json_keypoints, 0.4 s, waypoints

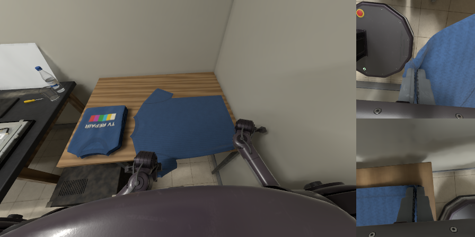R 389 -410 28, 0 -34 -94, -100 0 0, 3. L 269 101 27, 0 0 -100, 100 1 0, 4. Base. Head -5 54. Camera 126 -8 691, 58 -5 -81, -9 -100 0
{"right": {"points": [388.8, -369.0, 140.7, 400.3, -409.8, 27.9, 377.0, -409.8, 27.9]}, "left": {"points": [269.5, 100.6, 147.4, 280.8, 100.8, 27.3, 257.2, 100.6, 27.4]}, "base": [0.0, 0.0, 0.000], "head": [-0.088, 0.943]}

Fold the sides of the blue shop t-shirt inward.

{"right": {"points": [358.1, -368.3, 140.5, 368.5, -409.1, 27.7, 346.7, -409.0, 27.7]}, "left": {"points": [239.0, 102.4, 146.8, 249.7, 102.6, 26.7, 226.7, 102.5, 26.9]}, "base": [0.0, 0.2, 0.000]}
